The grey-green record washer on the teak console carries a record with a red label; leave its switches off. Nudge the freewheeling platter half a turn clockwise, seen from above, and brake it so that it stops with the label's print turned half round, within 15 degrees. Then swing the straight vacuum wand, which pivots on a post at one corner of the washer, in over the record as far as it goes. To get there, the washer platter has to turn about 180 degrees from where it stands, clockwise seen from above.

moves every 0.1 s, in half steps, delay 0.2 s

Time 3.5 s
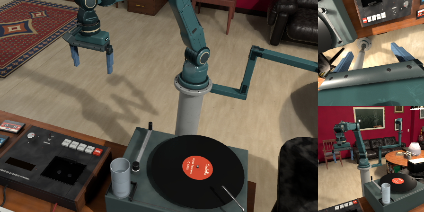C539 R454635459500600500405500531110

hold
R505500497500498500500
R515500492500494500493
R534500479500484500500
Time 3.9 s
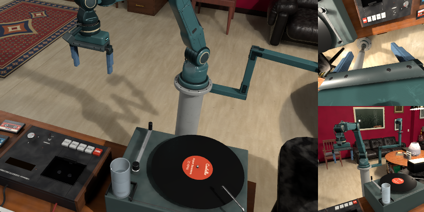C539 R455635459500600500405500531110

R552502468500476500486
R572504455500468500500
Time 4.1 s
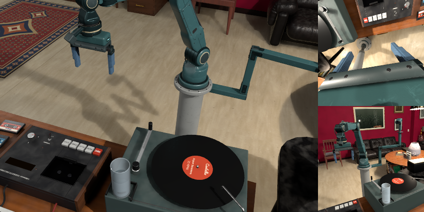C539 R457635457500600500404500527103

R590506446500460500492
R604510436500454500500
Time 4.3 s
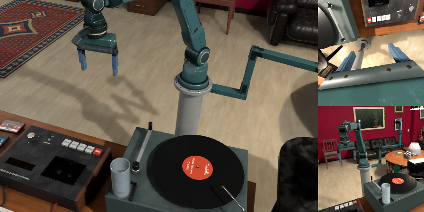C539 R464635453500600500401500517096

R609514433500452500492
R611518432500450500500
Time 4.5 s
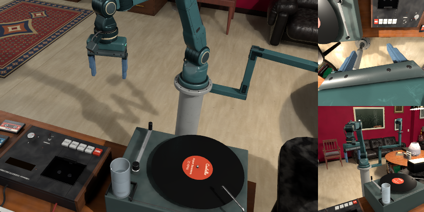C539 R474636447500600500400500501088

R613520432500448500492
R611526432499448497500
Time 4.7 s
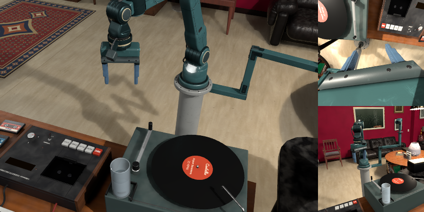C539 R485638441499600500401499485080

R612532430499448497493
R609538431501450498500
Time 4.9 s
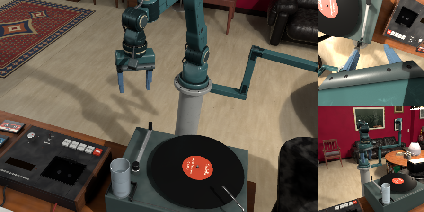C539 R496640434499600500406500467072

R609542433500450500495
R606550436500448500500
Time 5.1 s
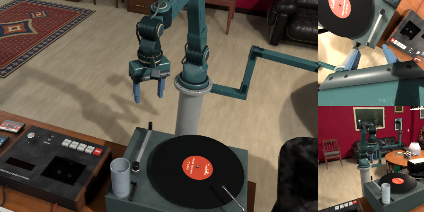C539 R507643427500600500413500452065

R603558438498448499500
R596568440499448497500
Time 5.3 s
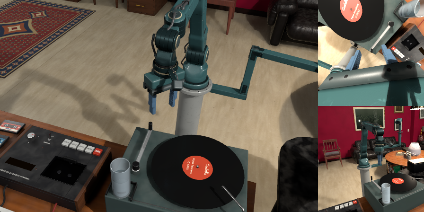C539 R517648421499600501422500437060

R591578442499448497500
R581588450500450500500
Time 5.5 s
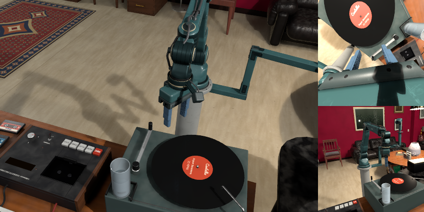C539 R527654415500600500435500424060

R567596460500454500500
R549596471500458500500
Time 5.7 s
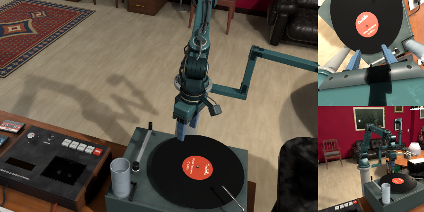C539 R535663410500600500449500414060

R529586482498464499500
R516568490498472499500
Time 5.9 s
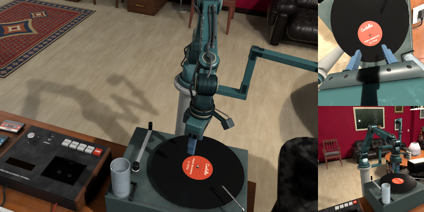C539 R540673407500600501462501408060

R507548498498480499500
R503526499500490500500
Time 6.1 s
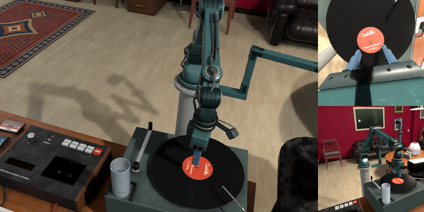C539 R542680405500600500472500404060

R500512500500496500500
R498502499
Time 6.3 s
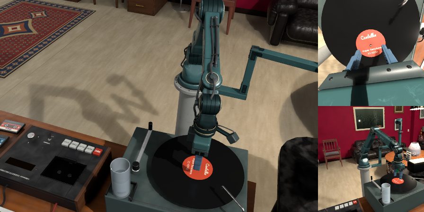C539 R543683405500600500476500403060

hold
hold
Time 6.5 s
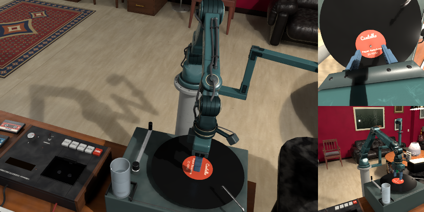C539 R542683405500600500477500403060

R500512500
R500524500
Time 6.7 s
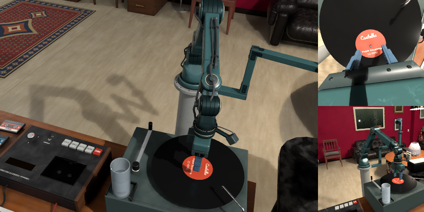C539 R542683405500600500477500403060

R500534500
R500532500
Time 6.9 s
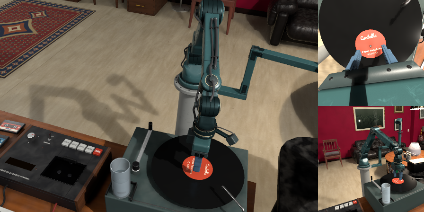C539 R542686405500600500477500403060

R500524500
R500516500500502500500
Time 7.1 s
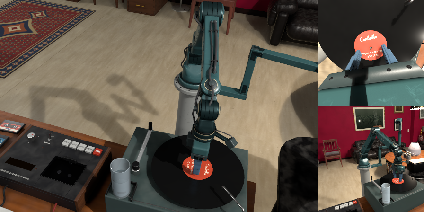C539 R542689405500600500477500403060

R500508500500510500500
R500506500500524500500
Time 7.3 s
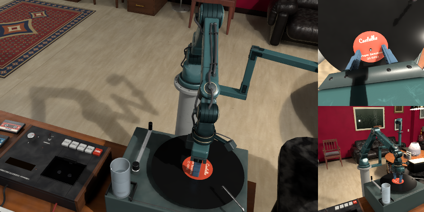C539 R542690405500600500476500403060

R500506500500546500500
R500506500500568500500
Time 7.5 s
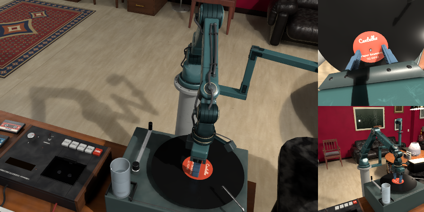C539 R542690405500600500470500405060

R500506500500588500500
R500506500500600500500
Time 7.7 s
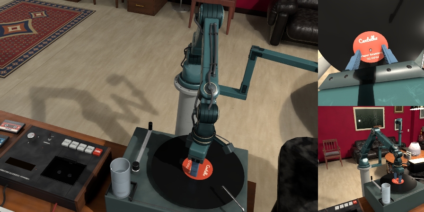C539 R542690405500600500451500413060

R500506500500606500500
R500506500500606500500
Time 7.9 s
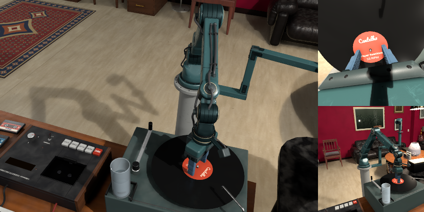C539 R542690405500600500425500434060

R500506500500606500500
R501506498500606500500
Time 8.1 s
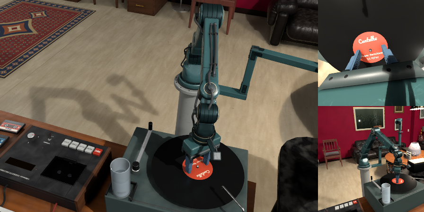C539 R542690406500600500407500464060

R501506498500606500500
R500506500500608500500
